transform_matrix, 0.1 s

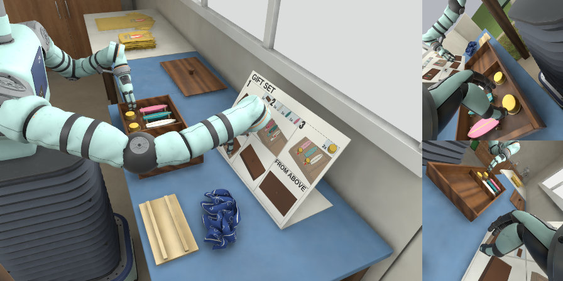R 592 -237 112, -1 0 -100, -12 99 0, 30, tips 13 18 105, 18 60 105, 3 61 105. L 339 175 72, 1 0 -100, -24 97 0, 46, tips 13 -9 105, 17 -69 105, 4 -68 106. Base. Camera 319 -869 677, 26 74 -62, 95 -32 2
right matrix: -0.993 -0.119 -0.008 0.592 -0.119 0.993 0.001 -0.237 0.007 0.002 -1.000 0.112; gripper: 0.030; thumb: 0.013 0.018 0.105; index: 0.018 0.060 0.105; middle: 0.003 0.061 0.105
left matrix: -0.972 -0.235 0.005 0.339 -0.235 0.972 0.002 0.175 -0.006 0.001 -1.000 0.072; gripper: 0.046; thumb: 0.013 -0.009 0.105; index: 0.017 -0.069 0.105; middle: 0.004 -0.068 0.106
base: 0.000 0.000 0.000

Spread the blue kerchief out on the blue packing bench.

right matrix: -0.993 -0.117 -0.008 0.592 -0.117 0.993 0.002 -0.237 0.008 0.003 -1.000 0.112; middle: 0.003 0.060 0.105
left matrix: -0.959 -0.282 0.003 0.351 -0.282 0.959 -0.003 0.164 -0.002 -0.003 -1.000 0.099
